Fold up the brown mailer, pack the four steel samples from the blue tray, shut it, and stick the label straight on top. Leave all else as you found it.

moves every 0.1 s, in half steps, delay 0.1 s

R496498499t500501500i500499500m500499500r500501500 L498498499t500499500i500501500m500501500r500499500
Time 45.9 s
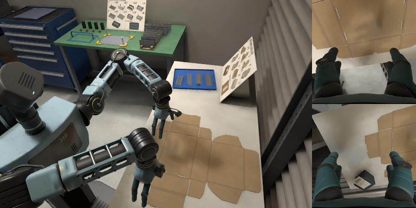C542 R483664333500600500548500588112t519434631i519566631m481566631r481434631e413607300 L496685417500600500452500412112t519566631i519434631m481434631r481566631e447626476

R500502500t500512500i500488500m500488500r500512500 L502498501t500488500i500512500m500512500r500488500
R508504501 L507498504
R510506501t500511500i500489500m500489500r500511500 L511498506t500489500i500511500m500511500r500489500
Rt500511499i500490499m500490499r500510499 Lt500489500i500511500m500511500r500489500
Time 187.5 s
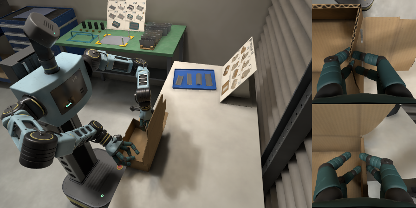C542 R458702381573559467466490407018t518464631i519498625m481514631r481487628e402622341 L475711440503600499531500595000t518483615i519469634m481474634r481488612e462663516

Ri500501499
Ri500500499
R499498497
hold
hold
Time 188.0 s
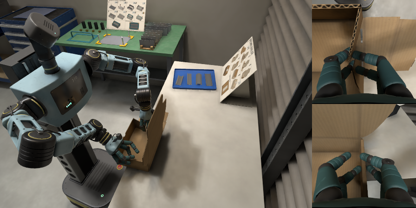C542 R458700381573560467466490407019t518464631i519499624m481514631r481487629e401621341 L475711440503600499531500595000t518483615i519469634m481474634r481488612e462663516

Rt500508501i500530507m500514500r500482503
Rr500479503
R498498499t500507500r500478502
Rr500493501
R499498502r500501500
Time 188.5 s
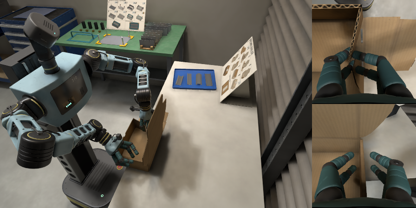C542 R458700380573560467466490407037t518471631i519524631m481526631r481470631e401620341 L475711440503600499531500595000t518483615i519469634m481474634r481488612e462663516

R499498502501500503500r500505500
R495502503512502521500
R492506506525502539500
R489508509536504553500
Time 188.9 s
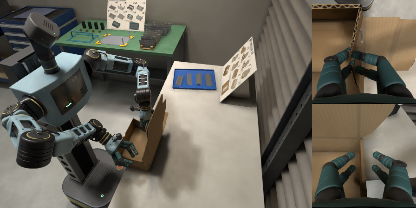C542 R457700381569565468466491407040t518472631i519528631m481528631r481471631e399619339 L475711440503600499531500595000t518483615i519469634m481474634r481488612e462663516

R488506511538502554500e462474480
R493502510530502539500e475480488
hold
hold
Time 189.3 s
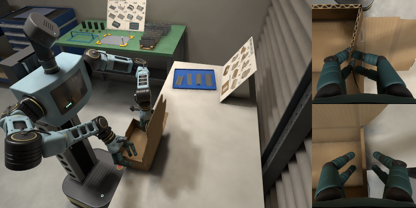C542 R455702382549585481466499406040t518472631i519528631m481528631r481472631e394616337 L475711440503600499531500595000t518483615i519469634m481474634r481488612e462663516

R499500502503500503500
hold
hold
hold
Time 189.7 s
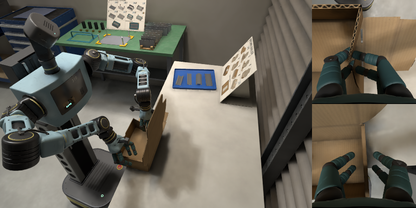C542 R455702383547587483465500406040t518472631i519528631m481528631r481472631e394615337 L475711440503600499531500595000t518483615i519469634m481474634r481488612e462663516

R497512503500500521500
R498526508501498544500
R498538514503496564500
R496542518504496573500
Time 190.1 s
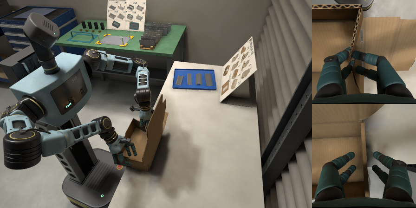C542 R455704383535592483466496406040t518472631i519528631m481528631r481472631e398616340 L475711440503600499531500595000t518483615i519469634m481474634r481488612e462663516

R496542518506496567500
R497542516506496554500
R496542511504498533500
R496540507
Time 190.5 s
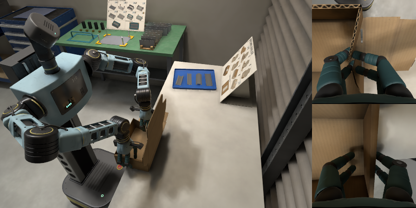C542 R454712385500599486471487405040t518472631i519528631m481528631r481472631e406622346 L475711440503600499531500595000t518483615i519469634m481474634r481488612e462663516

R497528503501500504500
R498516499
hold
Rr500498501
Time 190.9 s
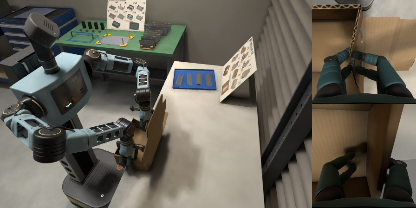C542 R454715386497599487472487405039t518473630i519528631m481528631r481473630e407624347 L475711440503600499531500595000t518483615i519469634m481474634r481488612e462663516

hold
Rt500498501
R497510497497500501500r500497501
hold
Rt501497501
Rr500496502 Lt500515512i500497500m500488500r500509509
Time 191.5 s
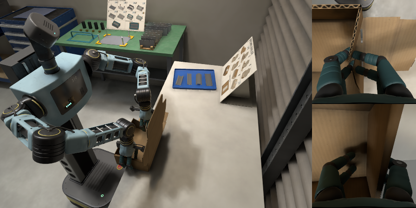C542 R454715386497599488472488405039t518473631i519528631m481528631r481473630e407624346 L475711440503600499531500595000t518483615i519469634m481474634r481488612e462663516

Lt500525515i500496500m500484500r500515511
Lt500525514i500495500m500484500
Rt500497502 L500504500t500524507i500497500m500492499r500516509
Rr500495502 Lt500522503i500501500m500502500r500517508
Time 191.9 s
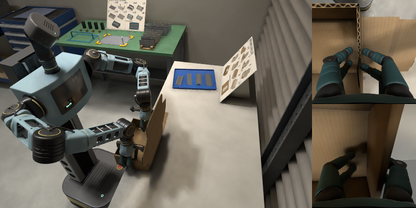C542 R454715386496599488472488405039t519473631i519528631m481528631r481473631e407624346 L476712441503600500531498595024t518506629i519466634m481460634r481500622e462664516

Rt500496501 L499500497500500500500t500522502m500506500r500518507
Rt500496501 Lm500506500r500519505
Rr500495501 Lt500507500r500517503
Rt500496501r500494501 Lr500516502
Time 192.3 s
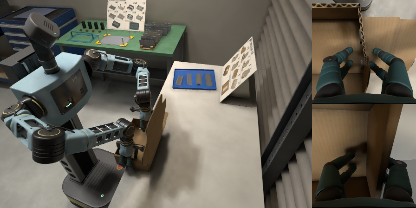C542 R454715386497599488472488405039t519473631i519528631m481528631r481473631e407624346 L476712441503600501531498595047t518530632i519467634m481465634r481523630e462664515

hold
Lt500501499i500500499
Rt500495501 Lt500503500i500499498m500500499
Rr500494501 Lm500500498
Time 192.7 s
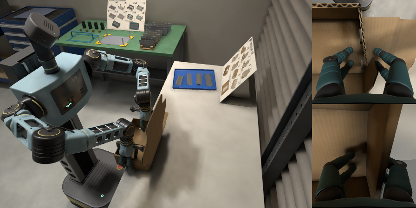C542 R454715386497599488472488405040t519472631i519528631m481528631r481473631e407624346 L476712441503600501531498595047t518531631i519467634m481466634r481533631e462664515

Lt500503500i500499498r500501500
Rt500495500 Lm500500498
Rr500494500
L500500500
R498512499r500494501 L502502501
Rt500496501
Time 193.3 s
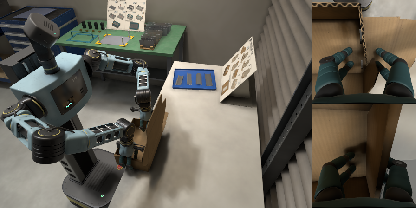C542 R454715386497599488472488405040t519472630i519528631m481528631r481472630e407624346 L476712441503600501531498595051t518534631i519466632m481466631r481534631e462664515

Li500500499
hold
Rr500493502
Rt500496502
L499494502t500503500i500497500m500497500r500503500
L499472504
L501444504i500497500r500503500
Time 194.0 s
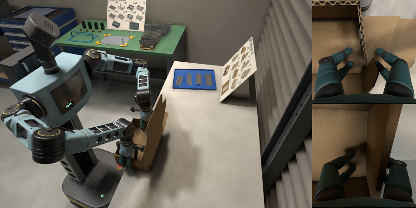C542 R454715386497599488472488405040t519472631i519528631m481528631r481472631e407624346 L476712441503600501531498595053t518535631i519465631m481465631r481535631e462663516

Rt500495501 L502418507
L503406509500504500500
L505422512496514499500
L507446513492526498500
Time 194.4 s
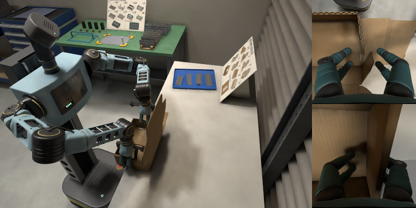C542 R454715386497599488472488405040t519472631i519528631m481528631r481472631e407624346 L476701442504600500531499595057t518536631i519464631m481464631r481537631e463660516

Rr500492501 L508472515489542494500
L509488518485556493500
L510496522482566490500
L512498523480570491500
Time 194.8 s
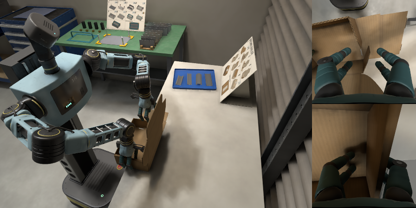C542 R454715386497599488472488405040t519472631i519528631m481528631r481472631e407624346 L477694444506600492553503584057t518536631i519463631m481463631r481537631e462656523

L512498523480572491500
L512498523478572491500
L512500523478572489500
L512500523478570489500
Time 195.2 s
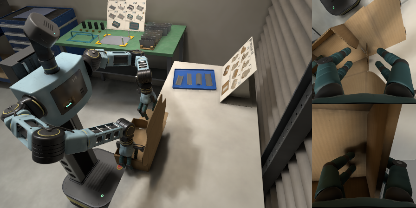C542 R454715386497599488472488405040t519472631i519528631m481528631r481472631e407624346 L479694447505598480580508560057t518536631i519463631m481463631r481537631e458655531

L512500523480572490500
L512500521480572490500
L512500521480572490500
L512500521478570489500
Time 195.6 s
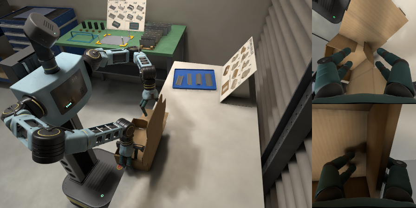C542 R454715386497599488472488405040t519472631i519528631m481528631r481472631e407624346 L481694451499594466598507517057t518536631i519463631m481463631r481537631e453653540

L512500521480566491500
L511506518482558492500
Rr500491501 L510524514487544494500
L508548509493528496500
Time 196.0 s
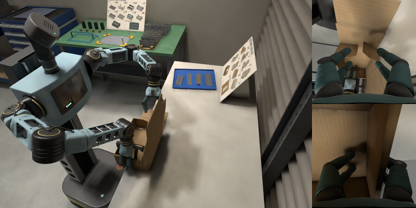C542 R454715386497599488472488405040t519472631i519528631m481528631r481472631e407624346 L483694454489590458598502481057t518536631i519463631m481463631r481537631e450652543

L505566504497514497500
L498572499
L480558490
L462538475
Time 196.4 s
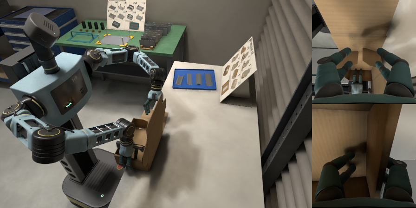C542 R454715386497599488472488405040t519472631i519528631m481528631r481472631e407624346 L484703455487589457596501472057t518537631i519463631m481463631r481537631e450655543

L447522456
L443510434e517518474
L458506415
L478502403
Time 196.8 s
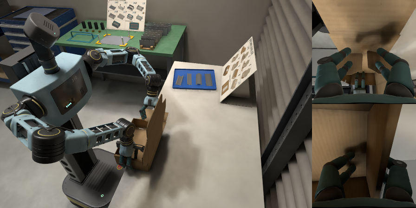C542 R454715386497599488472487405040t519472631i519528631m481528631r481472631e407624346 L476708448487589457596500472057t518536631i519463631m481463631r481537631e451658539

L507502406
L527500416
Rt500495500 L526496445
L511490478
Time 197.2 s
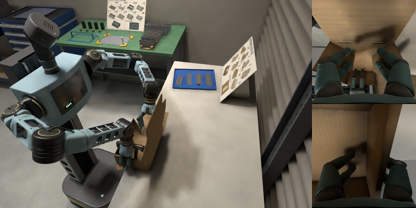C542 R454715386497599488472488405040t519472631i519528631m481528631r481472631e407624346 L476708435487589457596501472057t518537631i519463631m481463631r481537631e456662530

L489476515
Rt500495501r500492502 L474462542
L481446555m500499500r500501500
L495436555
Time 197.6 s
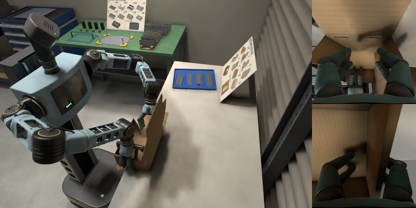C542 R454715386496599488472488405040t519472631i519528631m481528631r481472631e407624346 L476705434487589457596500472057t518537631i519463631m481464631r481536631e457662529

L508436555497500501500
L507442557495498503500
L492460571488496505500
L470482587484494505500
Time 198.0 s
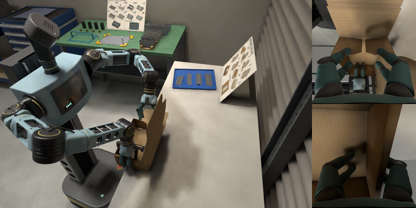C542 R454715386496599488472488405041t519472631i519528631m481528631r481472631e407624346 L476694444488588455596500473057t518537631i519463631m481463631r481537631e452654541

Rt500496502 L446502611475490507500
L429512626470488509500
Rr500492502 L432514617472488508500
L445512594477488505500
